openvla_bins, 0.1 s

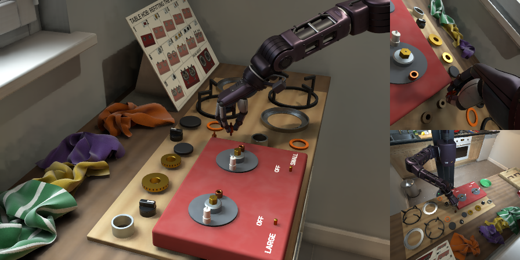R 86 -8 1048, 0 87 49, -100 2 -5, 4, tips 13 29 104, 20 46 105, 5 46 105, -8 35 48, -18 34 43. Base. Camera 586, 0 -87 -49

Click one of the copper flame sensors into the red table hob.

126 128 113 128 128 129 0 129 130 127 128 127 127 128 127 127 128 128 128 128 128 128 128 128 128
